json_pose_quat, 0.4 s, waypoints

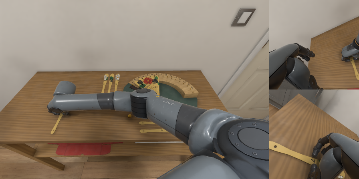R 622 182 0, -2 1 -100, 63 78 -1, 7, tips 17 29 108, 25 61 109, 6 44 66, -13 41 59. L 516 320 295, 0 0 -100, -100 0 0, 96, tips 17 13 122, 29 -106 123, 6 -107 125, -18 -107 121. Base. Head -25 46. Camera 123 -34 569, 63 -29 -72, -42 -91 0
{"right": {"position": [0.622, 0.182, 0.000], "rotation": [0.011, -0.332, -0.943, 0.001], "gripper": 0.007, "thumb": [0.017, 0.029, 0.108], "index": [0.025, 0.061, 0.109], "middle": [0.006, 0.044, 0.066], "ring": [-0.013, 0.041, 0.059]}, "left": {"position": [0.516, 0.320, 0.295], "rotation": [0.001, 0.706, -0.708, 0.001], "gripper": 0.096, "thumb": [0.017, 0.013, 0.122], "index": [0.029, -0.106, 0.123], "middle": [0.006, -0.107, 0.125], "ring": [-0.018, -0.107, 0.121]}, "base": [0.000, 0.000, 0.000], "head": [-0.438, 0.802]}

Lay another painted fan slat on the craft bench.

{"right": {"gripper": 0.011, "thumb": [0.016, 0.027, 0.108], "index": [0.026, 0.065, 0.109], "middle": [0.006, 0.044, 0.074], "ring": [-0.013, 0.040, 0.066]}}
